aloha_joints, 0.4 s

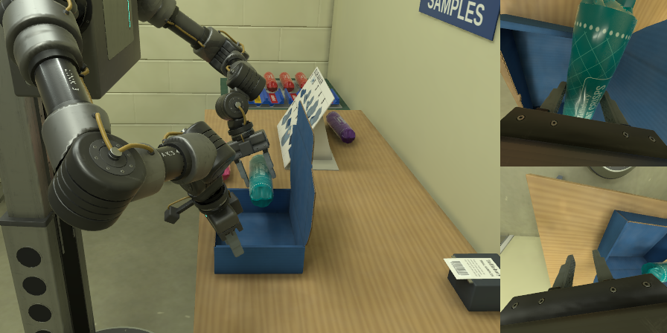R joints 44 55 -75 123 -56 -40 109, 407 -257 166, 30 23 -93, -47 88 7, 34. L joints 50 25 -82 109 -65 -55 61, 458 83 151, 39 -21 -89, 92 5 39, 62. Torso joints 940. Base. Camera 456 -1122 757, -2 90 -43, 100 3 3
[0.879, 0.442, -1.423, 1.902, -1.130, -0.964, 1.071, 0.56, 0.775, 0.959, -1.315, 2.143, -0.976, -0.704, 1.899, 0.30, 0.940, 0.000, 0.000, 0.000]

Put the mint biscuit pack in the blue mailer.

[0.886, 0.222, -1.486, 1.748, -1.174, -1.115, 1.179, 0.51, 0.778, 0.956, -1.316, 2.147, -0.983, -0.707, 1.907, 0.30, 0.939, 0.000, 0.000, 0.000]
